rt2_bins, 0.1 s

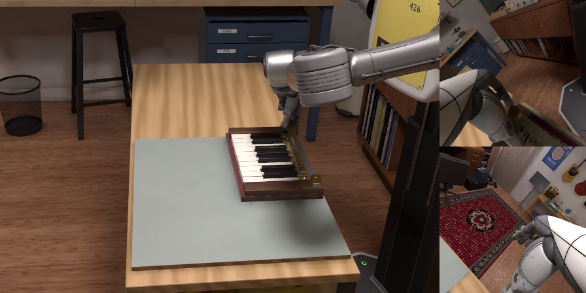R 595 -319 593, 0 0 -100, 100 0 0, 104, tips 9 -10 133, 25 112 135, 7 113 135, -11 113 131. L 316 -164 63, 1 3 -100, 67 74 3, 15, tips 16 -29 122, 17 -74 123, 7 -47 74, -11 -45 65. Camera 1038 1061 810, -33 -79 -51, -93 37 3

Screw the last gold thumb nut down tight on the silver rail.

0 128 128 128 128 128 128 0 128 128 128 128 128 128 128 128 128 128 128 128 128 128 128 127 127 168 227 129 126 128 128 128 128 128 128 128 128 128 128
